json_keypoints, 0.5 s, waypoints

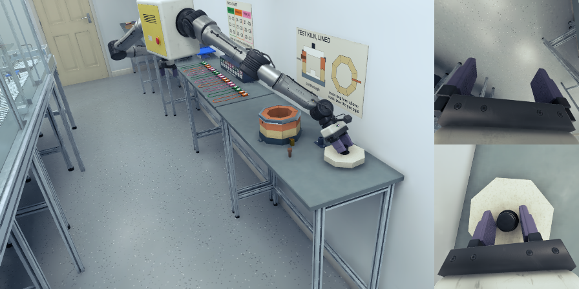R 277 -899 909, 11 -63 -77, -99 -16 -1, 42. L 170 522 952, 0 0 -100, 50 -87 0, 94. Base. Camera -732 -1691 1636, 42 77 -48, 84 -53 -12
{"right": {"points": [264.5, -823.2, 1001.1, 307.9, -893.8, 909.0, 246.8, -903.8, 908.7]}, "left": {"points": [170.0, 522.4, 1071.8, 198.3, 473.1, 951.7, 141.2, 571.7, 951.9]}, "base": [0.0, 0.0, 0.000]}

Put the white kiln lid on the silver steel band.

{"right": {"points": [264.6, -824.0, 999.7, 296.5, -896.4, 907.3, 257.3, -902.6, 907.2]}, "left": {"points": [170.0, 522.2, 1071.7, 198.3, 472.9, 951.6, 141.1, 571.5, 951.8]}, "base": [0.1, -0.1, 0.000]}
